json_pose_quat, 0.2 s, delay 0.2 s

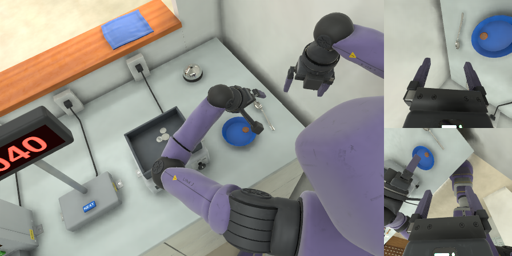R 380 95 297, 5 9 -99, 5 -100 -9, 68. L 411 221 171, 54 -36 -76, -38 71 -60, 68. Camera -67 166 827, 46 27 -85, 27 -95 -15
{"right": {"position": [0.380, 0.095, 0.297], "rotation": [0.044, -0.998, -0.023, -0.028], "gripper": 0.068}, "left": {"position": [0.411, 0.221, 0.171], "rotation": [0.217, -0.274, 0.898, -0.267], "gripper": 0.068}}

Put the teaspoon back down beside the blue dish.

{"done": true}
